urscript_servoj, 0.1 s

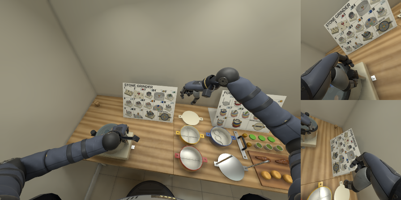R joints 47 51 -42 109 70 -71 -2, 531 -200 377, 0 0 -100, 70 71 0, 27, tips 14 18 124, 15 75 126, 6 44 74, -10 40 66, -22 39 60. L joints 27 45 -70 121 4 -75 76, 412 151 174, 0 0 -100, -100 -3 0, 38, tips 15 -20 124, 24 -73 125, 6 -73 125, -10 -40 66, -22 -39 59. Torso joints 921. Base. Head 0 49. Camera 128 0 830, 66 0 -75, 0 -100 0
servoj([0.8177, 0.8931, -0.7403, 1.8982, 1.2203, -1.2410, -0.0391]) # right
rq_move(184) # right
set_thumb([0.014, 0.018, 0.124]) # right
set_index([0.015, 0.075, 0.126]) # right
set_middle([0.006, 0.044, 0.074]) # right
set_ring([-0.010, 0.040, 0.066]) # right
set_little([-0.022, 0.039, 0.060]) # right
servoj([0.4630, 0.7930, -1.2271, 2.1082, 0.0667, -1.3160, 1.3351]) # left
rq_move(155) # left
set_thumb([0.015, -0.020, 0.124]) # left
set_index([0.024, -0.073, 0.125]) # left
set_middle([0.006, -0.073, 0.125]) # left
set_ring([-0.010, -0.040, 0.066]) # left
set_little([-0.022, -0.039, 0.059]) # left
set_torso([0.921])
set_base([0.000, 0.000, 0.0000])
set_head([0.0012, 0.8495])

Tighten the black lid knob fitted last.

rq_move(183) # right
set_thumb([0.014, 0.017, 0.124]) # right
set_ring([-0.010, 0.040, 0.065]) # right
set_little([-0.022, 0.040, 0.059]) # right
servoj([0.4616, 0.7920, -1.2275, 2.1093, 0.0648, -1.3183, 1.3368]) # left
rq_move(174) # left
set_thumb([0.015, -0.024, 0.124]) # left
set_index([0.024, -0.068, 0.125]) # left
set_middle([0.006, -0.068, 0.125]) # left
set_ring([-0.010, -0.040, 0.065]) # left
set_little([-0.022, -0.040, 0.058]) # left
set_base([0.000, 0.000, 0.0002])
set_head([-0.0011, 0.8484])
